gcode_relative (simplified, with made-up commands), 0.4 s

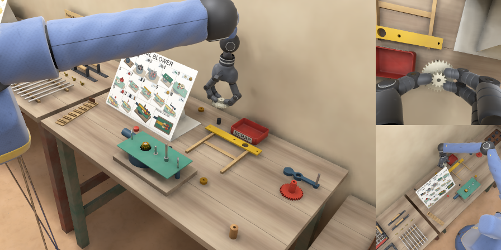R 937 -172 106, -1 3 -100, -25 97 4, 22, tips 0 -24 158, 15 20 160, -15 20 160. Base. Camera -59 -1086 889, 55 62 -56, 76 -65 4

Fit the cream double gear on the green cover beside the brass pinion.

G91 G1 X-19.4 Y-52.9 Z10.4 A-0.1 B-0.2 C9.4 S7.0
